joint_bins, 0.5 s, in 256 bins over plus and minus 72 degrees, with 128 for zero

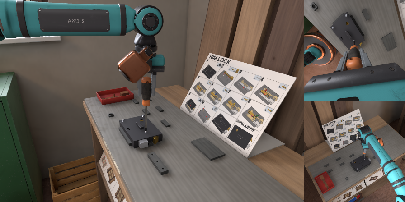R joints 7 7 85 0 89 103, 720 -77 208, -1 0 -100, 94 -34 -1, 33. Camera 464 -708 478, 37 84 -41, 92 -40 0

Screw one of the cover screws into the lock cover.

128 128 128 128 128 96 54
